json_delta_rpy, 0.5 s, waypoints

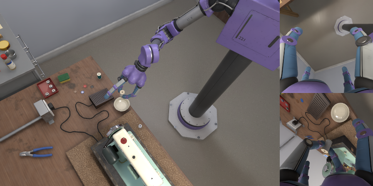R 629 -441 208, 54 -19 -82, 33 94 0, 19, tips 0 -19 178, 116 0 177, 0 19 179, -117 0 177. L 329 363 560, 0 0 -100, 0 -100 0, 195, tips 0 110 179, 110 0 179, 0 -110 179, -110 0 179. Camera 1045 -140 1174, -43 -21 -88, -55 83 7

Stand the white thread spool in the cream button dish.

{"right": {"position": {"x": -25.0, "y": -23.3, "z": -143.9}, "rotation": {"roll": 0.2, "pitch": 0.1, "yaw": 0.1}, "grip": 0.02, "thumb": {"thumb_x": 0.0, "thumb_y": 7.0, "thumb_z": -3.7}, "index": {"index_x": -0.1, "index_y": 0.0, "index_z": 0.0}, "middle": {"middle_x": 0.2, "middle_y": -12.3, "middle_z": -6.3}, "ring": {"ring_x": 0.4, "ring_y": 0.0, "ring_z": 0.2}}, "left": {"rotation": {"roll": 0.2, "pitch": 0.1, "yaw": 0.0}}}
